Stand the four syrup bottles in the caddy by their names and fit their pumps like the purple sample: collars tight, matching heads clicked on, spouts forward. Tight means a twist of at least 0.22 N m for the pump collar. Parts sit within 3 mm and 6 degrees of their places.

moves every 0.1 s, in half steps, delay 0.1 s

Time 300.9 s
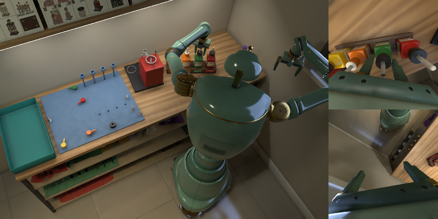C557 R685818531501600500406501533110e724780473 L574872617500600500599500486049e523825567

L498498498500388500500
L500498498500390500500
L500500498500390500500
L500500500500392500500
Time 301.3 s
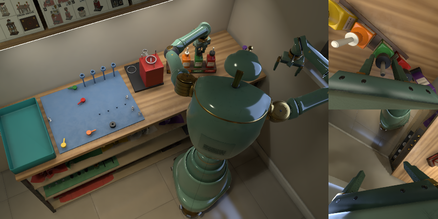C557 R685818531501600500406501533110e724780473 L574872617500600500568500573049e522822568

L500498500500390500500
L498498500500388500500
L498498500500390500500
L500500498500390500500
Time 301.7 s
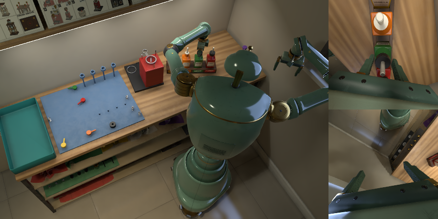C557 R685818531501600500406501533110e724780473 L574872617500600500500500600049e521819568

L500498498500392498500
L500498498500390498500
L500498500500390500500
L498500500498390500500
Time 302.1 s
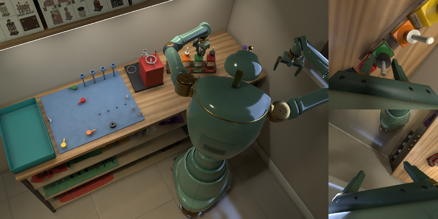C557 R685818531501600500406501533110e724780473 L574872617500600501425499566049e521816569

L498498500500390500500
L498498500500390500500
L500498498500392498500
L500500498500392500500
